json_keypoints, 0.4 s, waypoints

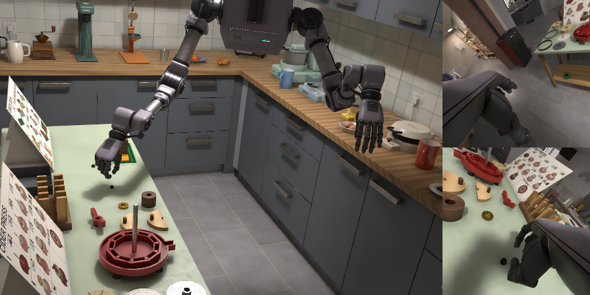R 581 -420 891, 0 1 -100, 97 -24 0, 10, tips 16 29 108, 22 64 110, 5 43 74, -11 40 66, -27 37 59. L 593 425 1179, 0 0 -100, -100 0 0, 96, tips 15 12 123, 26 -105 124, 5 -106 125, -16 -106 122, -40 -102 103. Base. Camera 2067 149 1730, -91 -10 -40, -16 98 10
{"right": {"points": [581.5, -420.8, 1010.8, 566.8, -416.6, 890.9, 595.9, -423.9, 890.8], "thumb": [15.7, 28.7, 108.3], "index": [22.4, 64.2, 109.7], "middle": [5.0, 43.2, 74.1], "ring": [-11.3, 40.0, 65.7], "little": [-27.0, 37.4, 59.5]}, "left": {"points": [592.7, 424.5, 1298.7, 534.7, 424.6, 1178.7, 650.7, 424.6, 1178.7], "thumb": [15.0, 12.0, 123.1], "index": [25.9, -105.4, 124.4], "middle": [5.0, -106.2, 125.3], "ring": [-16.1, -106.3, 121.7], "little": [-39.7, -102.0, 103.2]}, "base": [0.0, 0.0, 0.000]}

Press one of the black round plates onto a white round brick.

{"right": {"points": [581.3, -420.6, 1007.5, 567.1, -416.8, 887.5, 596.2, -424.0, 887.5], "thumb": [15.8, 27.8, 108.3], "index": [22.4, 65.3, 109.7], "middle": [5.0, 43.2, 74.2], "ring": [-11.6, 39.9, 64.9], "little": [-27.3, 37.3, 58.9]}, "left": {"points": [592.7, 424.6, 1298.7, 534.7, 424.6, 1178.7, 650.7, 424.6, 1178.7], "thumb": [15.0, 11.9, 123.1]}, "base": [0.0, -0.1, 0.000]}
